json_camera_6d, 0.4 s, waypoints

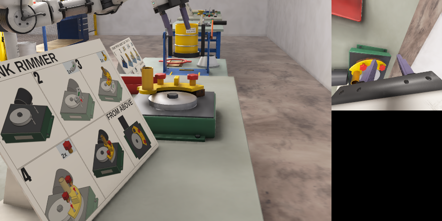R 45 -274 1227, 33 91 26, 88 -39 27, 55. Base. Camera 369, -1 -95 -31
{"arm": {"position": [0.045, -0.274, 1.227], "rotation": [-0.345, -0.137, 0.928, 0.880, -0.391, 0.270], "gripper": 0.055}, "base": [0.000, 0.000, 0.000]}

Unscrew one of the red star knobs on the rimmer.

{"arm": {"position": [0.068, -0.232, 1.184], "rotation": [0.334, -0.333, 0.882, 0.883, -0.216, -0.416], "gripper": 0.055}, "base": [0.000, 0.000, 0.000]}
